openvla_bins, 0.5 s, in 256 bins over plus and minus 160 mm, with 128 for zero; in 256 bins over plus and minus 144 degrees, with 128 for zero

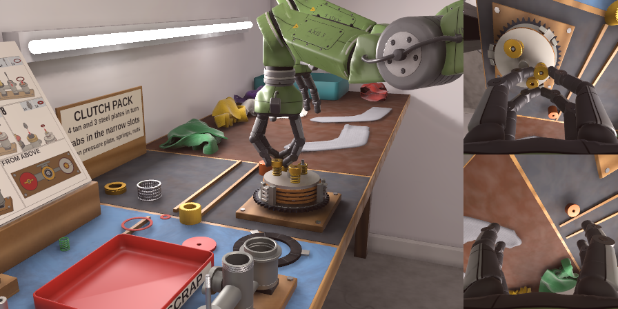R 148 -109 1194, 1 96 29, -81 18 -56, 126, tips 18 -74 147, 18 74 146, -18 74 146, -18 -74 147. L 94 6 966, 1 96 29, -98 -5 20, 17, tips 20 16 146, 18 -17 146, -18 -5 142, -18 5 142. Base. Camera 391, -1 -96 -29

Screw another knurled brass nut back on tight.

128 128 128 128 128 128 255 128 128 128 128 128 128 128 128 128 128 128 128 130 128 128 128 134 130 5 128 137 133 129 116 136 128 121 133 128 136 134 128 128 128
